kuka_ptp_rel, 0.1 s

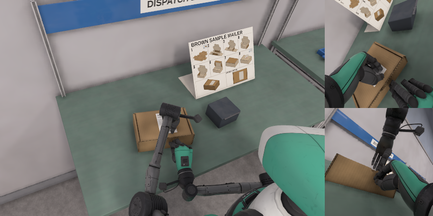R joints 18 10 -65 94 100 87 -80, 476 -17 932, 84 -24 -48, 40 -33 86, 0, tips 16 43 123, 24 50 125, 7 49 125, -10 43 56, -22 42 51. L joints 52 7 -44 86 38 -85 3, 520 -47 973, -8 8 -99, -70 71 11, 9, tips 15 -34 124, 21 -58 125, 4 -59 125, -13 -59 122, -28 -61 109. Torso joints 312. Base. Camera 31 397 1834, 53 -41 -74, -55 -84 7

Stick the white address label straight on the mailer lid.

L: PTP_REL {A1 0.34, A2 -0.28, A3 0.03, A4 -0.80, A5 0.05, A6 0.25, A7 -0.28}
L: GRIP(17.3)
